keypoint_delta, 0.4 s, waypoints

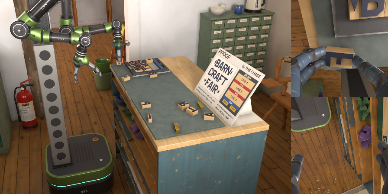R -347 780 1735, 27 96 5, 95 -27 17, 126, tips 0 -75 146, 12 74 147, -12 74 147. L -194 823 2135, 0 100 0, 15 0 -99, 45, tips 0 31 145, 12 -31 147, -12 -32 146. Base. Camera 876, 0 47 89, 100 1 0

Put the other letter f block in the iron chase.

R500500500i500500500m500500500 L486466501532496512552497484t500490498i500510498m500509498 B500500500
